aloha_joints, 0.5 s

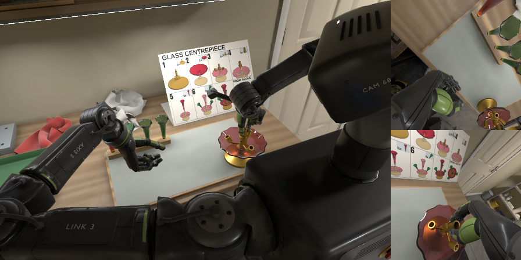R joints 110 18 -111 114 -101 99 -37, 432 -90 136, 0 0 -100, 65 -76 0, 12, tips 15 33 124, 24 59 125, 6 62 125, -10 42 56, -22 42 51. L joints 89 71 -89 111 -68 71 -52, 420 209 154, 3 -91 -41, 2 -41 91, 22, tips 15 -28 124, 24 -65 125, 6 -66 125, -10 -41 66, -21 -39 59. Torso joints 430. Base. Camera -135 324 700, 71 -30 -63, -39 -92 0
[1.558, 1.246, -1.559, 1.937, -1.181, 1.247, -0.914, 0.23, 0.015, -0.028, 0.124, 0.024, -0.065, 0.125, 0.006, -0.066, 0.125, -0.010, -0.041, 0.066, -0.021, -0.039, 0.059, 1.922, 0.311, -1.935, 1.990, -1.760, 1.720, -0.654, 0.12, 0.015, 0.033, 0.124, 0.024, 0.059, 0.125, 0.006, 0.062, 0.125, -0.010, 0.042, 0.056, -0.022, 0.042, 0.051, 0.430, 0.000, 0.000, 0.000]

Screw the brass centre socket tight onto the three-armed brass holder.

[1.560, 1.249, -1.558, 1.943, -1.181, 1.246, -0.911, 0.23, 0.015, -0.028, 0.124, 0.024, -0.064, 0.126, 0.006, -0.066, 0.125, -0.010, -0.041, 0.066, -0.022, -0.039, 0.058, 1.817, 0.174, -1.894, 1.508, -1.253, 1.959, 0.086, 0.00, 0.016, 0.044, 0.121, 0.023, 0.052, 0.123, 0.006, 0.056, 0.123, -0.011, 0.043, 0.055, -0.022, 0.042, 0.051, 0.430, 0.000, 0.000, 0.000]
